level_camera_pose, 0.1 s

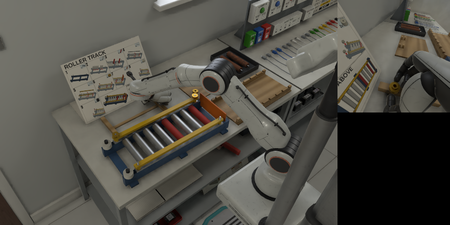R -78 1096 1224, -21 90 38, 84 -3 54, 21, tips 24 37 154, 24 96 157, 9 62 105, -14 57 94, -30 55 85. Base. Camera 1106, 0 70 72, 100 0 0
R481774556479590538584497554021t500500500i500500500m500500500r500500500l500500500 B500500500

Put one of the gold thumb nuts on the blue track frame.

R481774556479590538584497554020t501503500i500497500m500500499
